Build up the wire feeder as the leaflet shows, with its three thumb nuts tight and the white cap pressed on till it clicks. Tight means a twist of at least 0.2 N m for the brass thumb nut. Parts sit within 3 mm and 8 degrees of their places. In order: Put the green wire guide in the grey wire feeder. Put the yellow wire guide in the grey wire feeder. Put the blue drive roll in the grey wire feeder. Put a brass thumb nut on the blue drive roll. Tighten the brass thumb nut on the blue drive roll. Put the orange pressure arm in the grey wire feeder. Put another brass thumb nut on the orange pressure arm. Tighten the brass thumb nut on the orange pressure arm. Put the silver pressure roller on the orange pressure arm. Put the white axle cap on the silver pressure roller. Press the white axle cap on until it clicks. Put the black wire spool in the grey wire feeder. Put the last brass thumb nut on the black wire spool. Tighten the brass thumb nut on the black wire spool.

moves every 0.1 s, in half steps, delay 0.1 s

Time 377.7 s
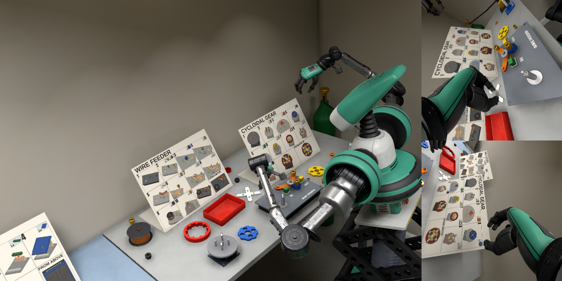C528 R589706738479595524404484478032t515523624i524570625m506570625r490540566l478539560e687714724 L527759632476595519444503417005t515469624i516443625m506455563r490458556l478458551e536750531

L610494565501528503500t502488497i502510497r500499499
L607498564500526504500t502487496i502512496
L592504554500522504500i502513495r500499500
L571514542500518504500t501487496i502514495
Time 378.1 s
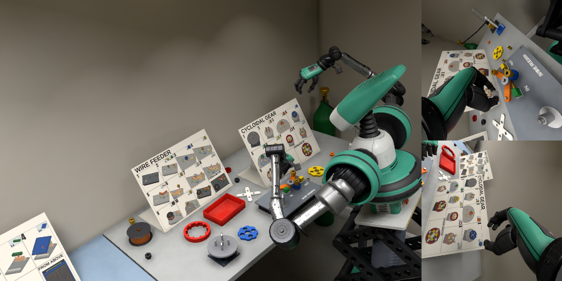C528 R589706738479595524404484478032t515523624i524570625m506570625r490540566l478539560e687714723 L548759645477595523429500429005t516468624i516442626m506455563r490457556l478458551e531756549

L542526523
L518534509502504501500t501491498i502509497
L504528500t500493498i501508497
L501518498t501495498i501506498
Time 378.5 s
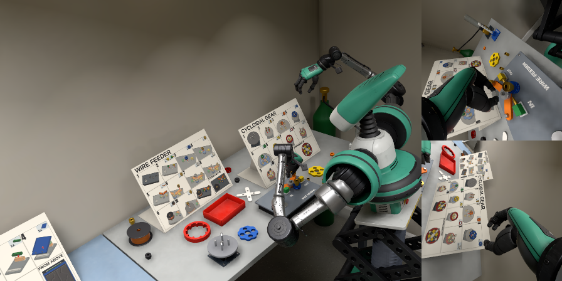C528 R589706738479595524404484478032t515523624i524570625m506570625r490540566l478539560e687714724 L554765648477594524426499433005t515469624i516443625m506455563r490457556l478458551e532759552

Lm500500501r500500501l501501501
Li501505499m500500502r500501501
Lr500501501
hold
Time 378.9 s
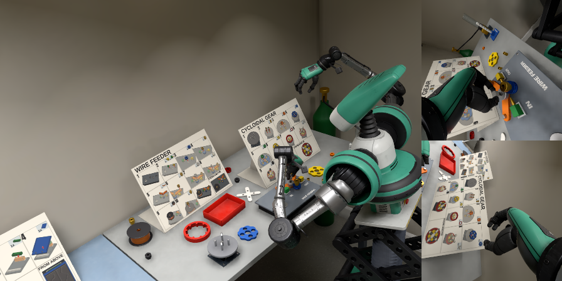C528 R589706738479595524404484478032t515523624i524570625m506570625r490540566l478539560e688714724 L554766648477594524426500433006t516469623i516442626m506455564r490458557l479459552e532759551

L500500500
hold
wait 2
L499504502500500496500
L498510504499500493500
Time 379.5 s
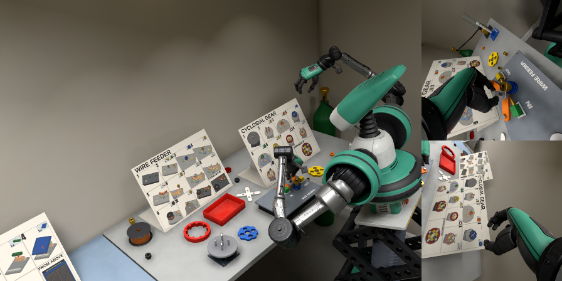C528 R589706738479595524404484478032t515523624i524570625m506570625r490540566l478539560e688714724 L554766649478594524426500433006t516469623i516442626m506455565r490458557l479459552e532760551

L497514501
L500512500
L500506500
L500502500
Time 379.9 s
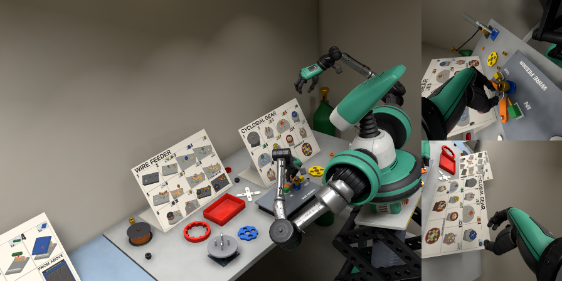C528 R589706738479595524404484478032t515523624i524570625m506570625r490540566l478539560e687714723 L554768649480595524426502433006t516469623i516442626m506455565r490458557l479459552e533761550

hold
hold
hold
hold
hold
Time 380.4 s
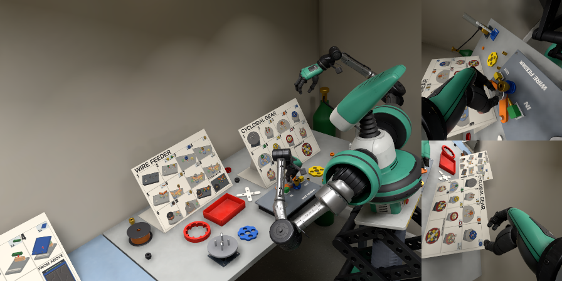C528 R589706738479595524404484478032t515523624i524570625m506570625r490540566l478539560e687714723 L554768649480595524426502433006t516469623i516442626m506455565r490458557l479459552e533761550

hold
L500502500t500495500i501507498r500500501l500500501
hold
hold
hold
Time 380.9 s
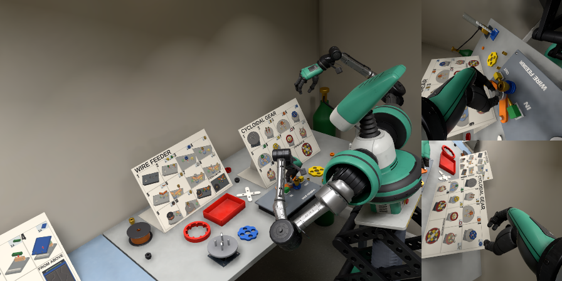C528 R589706738479595524404484478032t515523624i524570625m506570625r490540566l478539560e687714723 L554769649480595524426502433006t515469624i516442626m506455565r490458558l478459553e533761550

hold
hold
L501502498
L501506498t500496499i500505499
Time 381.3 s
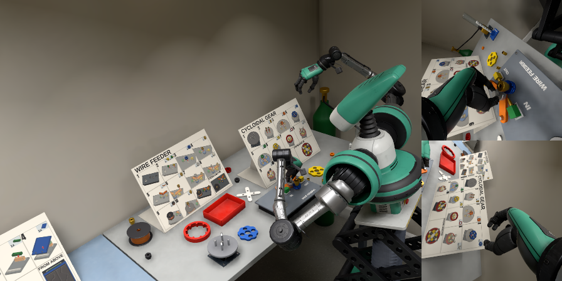C528 R589706738479595524404484478032t515523624i524570625m506570625r490540566l478539560e687714723 L554769649480595524426502433006t515469624i516442626m506455565r490458558l478459553e533761550

L500508500t500499500i500502500
Lt500501500i500499500
L498502499t500502500
Lt500502500i500498500
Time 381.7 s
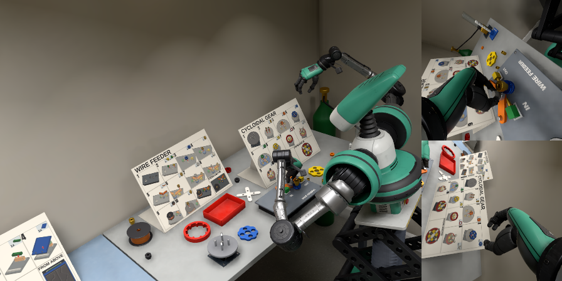C528 R589706738479595524404484478032t515523624i524570625m506570625r490540566l478539560e687714723 L554770649480595524426502433007t515470625i516441626m506455565r490458558l478459553e534761550

Lt500503500i500498500
Lt500505500i499493499m500501501r500500501l500500501
Li499491499m500501505r500501504l500500503
Lt500501500i499493500m500500504r500501505
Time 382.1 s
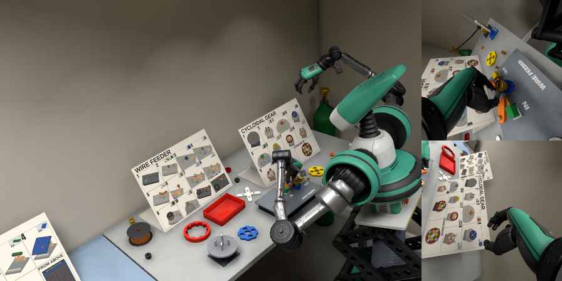C528 R589706738479595524404484478032t515523624i524570625m506570625r490540566l478539560e687714723 L554770649480595524426502433013t515474625i516436626m506456566r490458559l478459553e534761550

Li500497500m500499504r500501505l501502504
Lm500500502r500501503
Lm500500502r500500502l500501503
Li500501500m500500502r500500502l500500502
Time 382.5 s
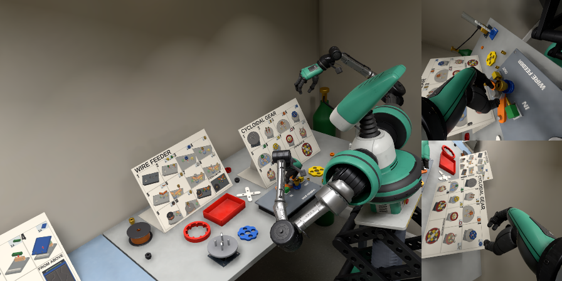C528 R589706738479595524404484478032t515523624i524570625m506570625r490540566l478539560e687714723 L554770649480595524426502433016t515475625i515431626m507456571r490460565l479461559e534761550

Lm500500502
Lm500500502
hold
Lm500500502
hold
Lm500501501
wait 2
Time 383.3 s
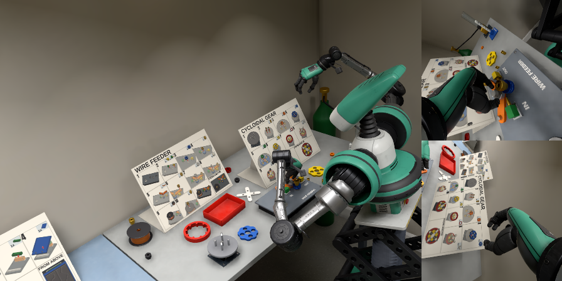C528 R589706738479595524404484478032t515523624i524570625m506570625r490540566l478539560e687714723 L554770649480595524426502433015t515475625i515432626m507457574r490460566l479461559e534761550

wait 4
L501498498
L501492498501500503500
L502484496502500505500t500496500i500503500
L501482498t500494500i500505500
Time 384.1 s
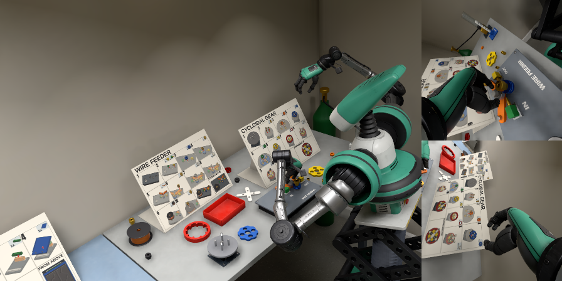C528 R589706738479595524404484478032t515523624i524570625m506570625r490540566l478539560e687714723 L554769649479595524426501433015t515474625i515432626m507457574r490460566l479461559e533760550

L500484500i500506500
L500490500t500495500i500506500
Lt500495500i500506500
Lt500495500i501506500
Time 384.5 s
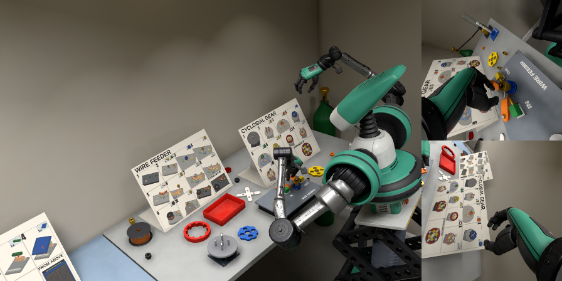C528 R589706738479595524404484478032t515523624i524570625m506570625r490540566l478539560e687714723 L554766648478594525426501433005t515468625i516439626m507457574r490460566l479461559e533760550

Lt500495500i501506500
L500500500t500495500i501506500
L500502500t500495500i501506500
L500508500t500495500
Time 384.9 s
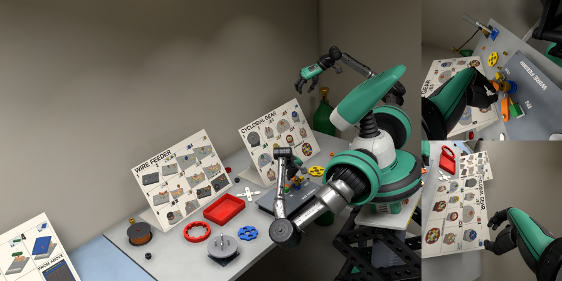C528 R589706738479595524404484478032t515523624i524570625m506570625r490540566l478539560e687714723 L554766648478594525426500433000t515462625i516446626m507457574r490460566l479461559e533760550

L500514500t500496498i501506498
L500516500t500491497i501510497m500500498r500500498l500500498
L500520500t501486494i502515494m500500497r500500497
L498518499t502486495i503516494m500500497l501500497
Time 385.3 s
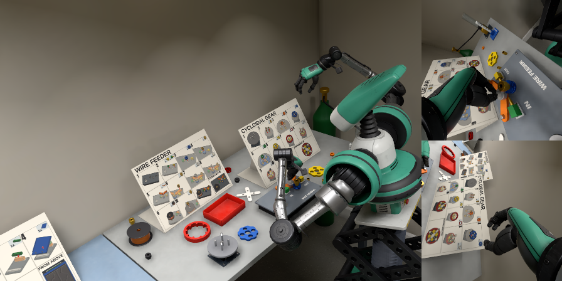C528 R589706738479595524404484478032t515523624i524570625m506570625r490540566l478539560e688714723 L554768649478594526426501433000t514460624i517449626m507457573r490459565l479461558e533760549

L498518499497500501500m500500497r500500497
Lm500500497r500500497l501499498
Lm500500497l500500498
Lt501484494m500500497r500500497l500500498
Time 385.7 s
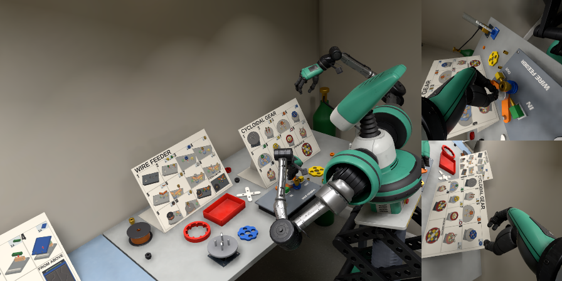C528 R589706738479595524404484479032t515523624i524570625m506570625r490540566l478539560e688714724 L554767650477594526426501432000t515461625i523453625m507457569r490460561l479460556e533760550

Li496510495m500500497l500500498
Lm500500497r500500497l500499498
L495516493t503485495
L493504496t505493497i500504498m500500502r500500501l500500501
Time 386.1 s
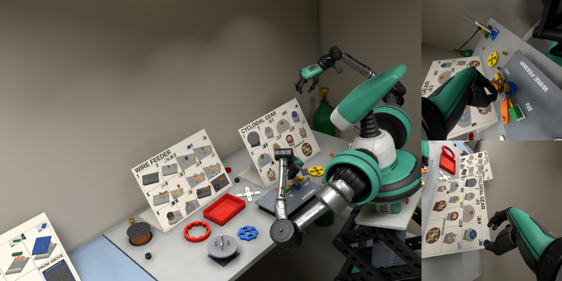C528 R589706738479595524404484478032t515523624i524570625m506570625r490540566l478539560e688714723 L555768649478594526426501433000t511461624i518451625m507457565r491460558l479460553e533760550

L492496498t505506499i499490500m500500506r500502503l500500503
L494494499t503514500i498484500m500501507r500500506l500501503
L496494498i497483499m500500506
Lt500509501i498489500m500500502r499499503l500500502
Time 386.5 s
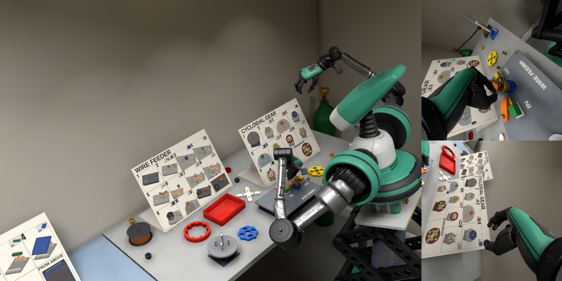C528 R589706738479595524404484478032t515523624i524570625m506570625r490540566l478539560e687714724 L554767648477594525426500433005t515468624i516438625m507457571r491461563l479460556e533760550

L502498501i499497500m499499502r499500502l500500502
L502502501r500500502
L500506500l500500502
L500510500i500501500
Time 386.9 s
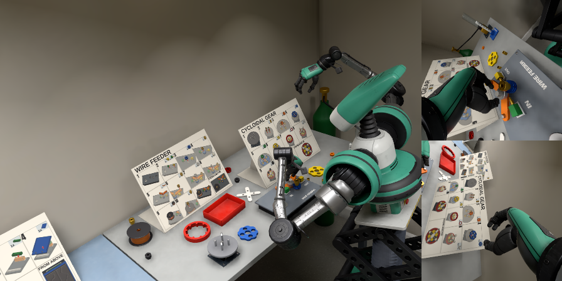C528 R589706738479595524404484478032t515523624i524570625m506570625r490540566l478539560e687714723 L554767648477594525426500433014t515474624i515432625m506457574r490460566l478461558e533760550

L500512500t500496500i500503500l501500502
L500512500t500495500i500504500
L500510500t500495500i500504500
Lt500496500i500505500
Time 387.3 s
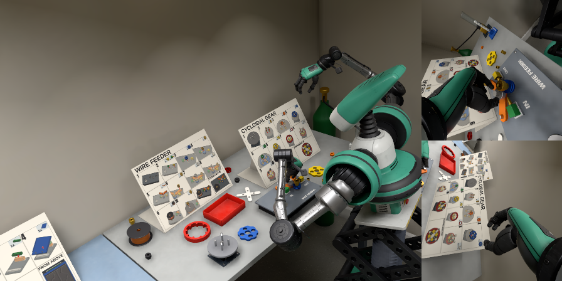C528 R589706738479595524404484478032t515523624i524570625m506570625r490540566l478539560e687714724 L554769649477594525426500433009t515470624i515434625m506457574r490460566l479461560e533761549

Lt500496500i500505500
Lt500496500i501505500
Lt500501500i501505500
Lt500497499i500504499l500500499
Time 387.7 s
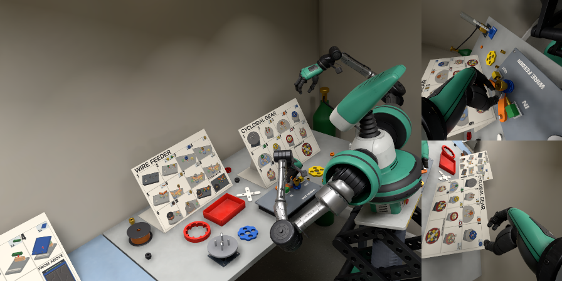C528 R589706738479595524404484478032t515523624i524570625m506570625r490540566l478539560e687714723 L554770649477594525426500433005t515468625i516439626m506456574r490460566l479461560e533761549

Lt501492497i501507497m500500497r500500497l500500497
L501496498
L501494498t501491498i501507498m500500497r500500497l500500497
Lm500500497r500500497l500500498
Lm500500497l500500498
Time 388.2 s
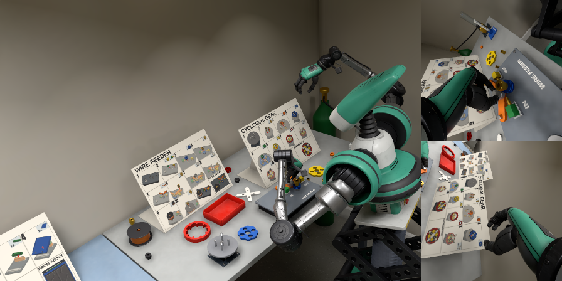C528 R589706738479595524404484478032t515523624i524570625m506570625r490540566l478539560e687714724 L554770649477594525426500433004t515466624i516439625m506456571r491460563l479460556e533761549

Li501508498m500500497r500500497l500499498
hold
Lm500500497r499499498l500499498
hold
Lm500500497r500499499l500499498
Lt500496499i500504499m500500499l500500499
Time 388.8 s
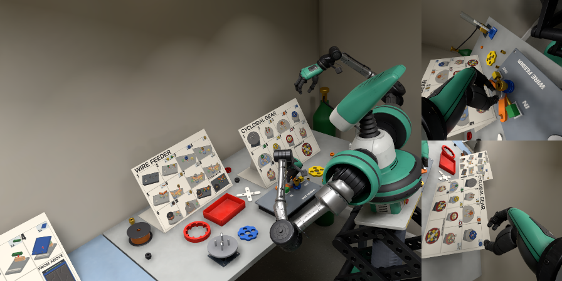C528 R589706738479595524404484478032t515523624i524570625m506570625r490540566l478539560e687714724 L554769649477594525426500433004t515467625i516439626m506456566r490459559l478459553e533760549

L500500500t500499500i500499500m500500502r500501501l500500501
Lt500501500m500500502r500501501
Lt500502500i500498500
Lt500502500i500498500
Lt500503500i499497500
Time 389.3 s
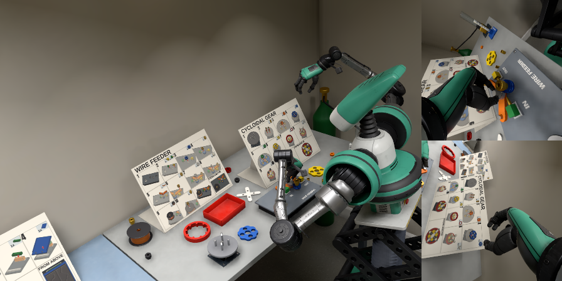C528 R589706738479595524404484478032t515523624i524570625m506570625r490540566l478539560e687714723 L554769649477594525426500433007t515469625i516437626m506456567r490460559l478459554e533761549

Lt500506500i499494500m500500502r500500502l500500502
Lm500501504r500499503
Li500497500m500501505r500500504l501502503
Lr500500504l501502503
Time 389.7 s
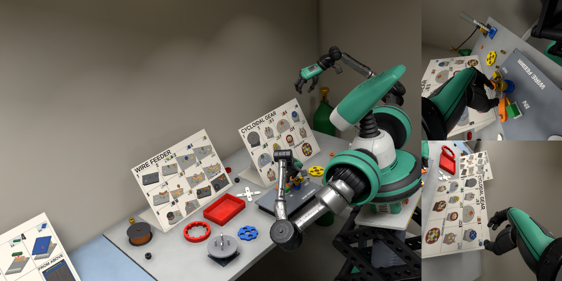C528 R589706738479595524404484478032t515523624i524570625m506570625r490540566l478539560e687714723 L554769649477594525426500433015t515474625i515432626m506456570r490460562l478459555e533761549

Lm500500502r500500502l501501503
Lm500500502r500500502l500500502
L501494498
L501474498
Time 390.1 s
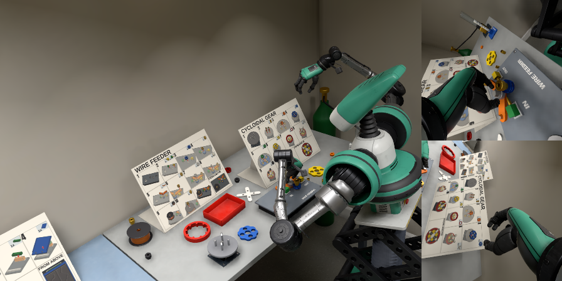C528 R589706738479595524404484478032t515523624i524570625m506570625r490540566l478539560e687714723 L554769648477594525426500433015t515475625i515431626m506457574r490460565l479461559e533760549

L491458496501496498500
L464458487503484495500
L437468478504474491500
L419476469505466489500
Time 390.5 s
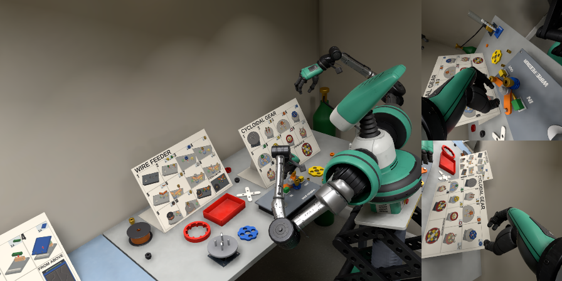C528 R589706738479595524404484478032t515523624i524570625m506570625r490540566l478539560e688714724 L547761646478594524433504426016t515475625i515431626m506457574r490460566l479461559e532757546

L416478467505464489500
L425482472504468491500
L442486478504476493500
L462490486503484495500
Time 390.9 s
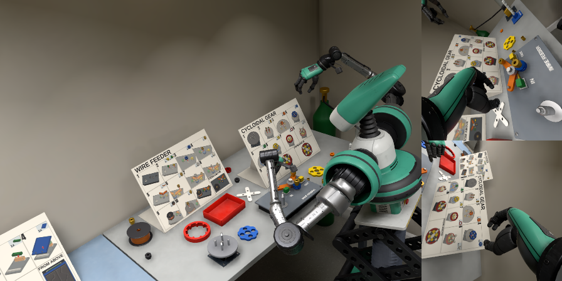C528 R589706738479595524404484478032t515523624i524570625m506570625r490540566l478539560e688714723 L532757640480595523452511413016t515475625i515431626m506457574r490460566l479461559e535753536

L476494490499490497500
hold
L496498498500498500500
hold
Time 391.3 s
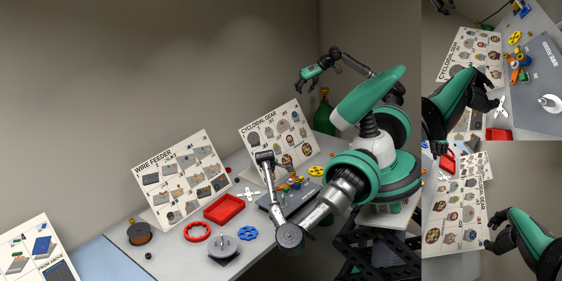C528 R589706738479595524404484478032t515523624i524570625m506570625r490540566l478539560e688714724 L529757638480595522457512411016t515475625i515431626m506457574r490460566l479461559e535752535

hold
L502500501 B500501499
B500505496
B499512492
B499520487
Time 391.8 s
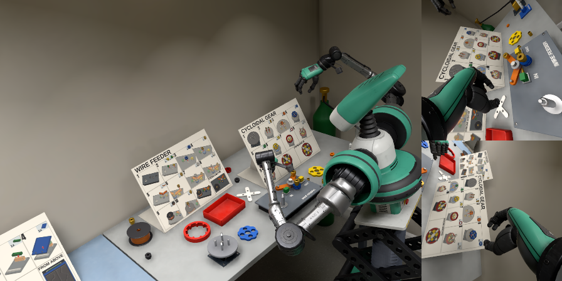C528 R589706738479595524404484479032t515523624i524570625m506570625r490540566l478539560e688714721 L528757639480595522456511411016t515475625i515431626m506457574r490460566l479461559e533752534

B498527481
B498534475
B498541471
B498547467
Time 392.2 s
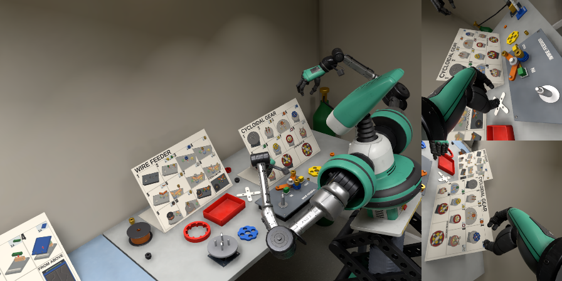C528 R591706730480595525402484485032t515523624i524570625m506570625r490540566l478539560e688714706 L524757635481595523451511414016t515475625i515431626m506457574r490460566l479461559e521752530

B498552463
B498557460
B498561458
B498563456
